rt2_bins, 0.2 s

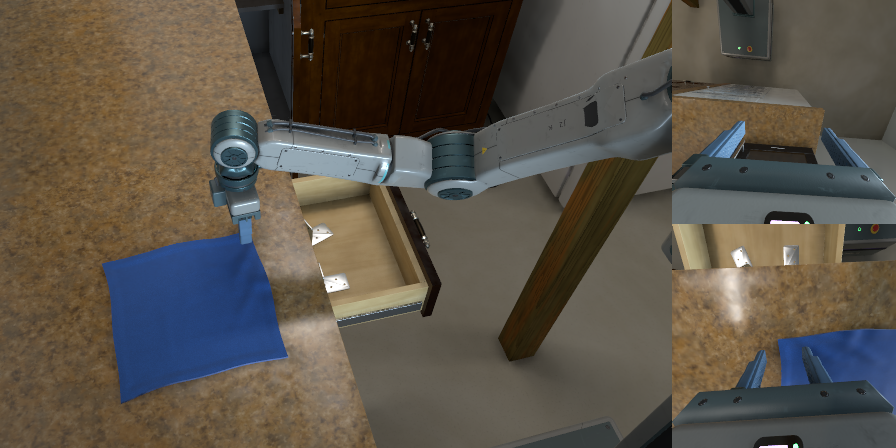R 631 -506 214, 0 0 -100, -5 100 0, 51. L 451 378 524, 0 0 -100, 0 100 0, 110. Camera 722 227 1143, -21 -59 -78, -96 27 6

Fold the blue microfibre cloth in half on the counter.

0 128 128 118 128 128 128 137 128 128 128 128 128 128 0
